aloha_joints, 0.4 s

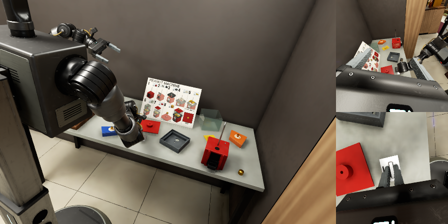R joints 29 4 -53 71 26 -99 94, 528 -151 37, 11 -39 -91, -96 -28 0, 12. L joints 65 42 -48 113 -50 10 -120, 536 71 499, 18 -93 -31, -95 -8 -31, 110. Torso joints 880. Base. Camera -322 -670 841, 79 33 -52, 45 -88 13
[1.138, 0.740, -0.834, 1.971, -0.866, 0.176, -2.102, 1.00, 0.499, 0.068, -0.931, 1.234, 0.461, -1.736, 1.634, 0.10, 0.880, 0.000, 0.000, 0.000]

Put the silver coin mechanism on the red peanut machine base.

[1.138, 0.740, -0.834, 1.971, -0.866, 0.177, -2.103, 1.00, 0.546, 0.116, -0.967, 1.392, 0.470, -1.901, 1.639, 0.00, 0.880, 0.000, 0.000, 0.000]
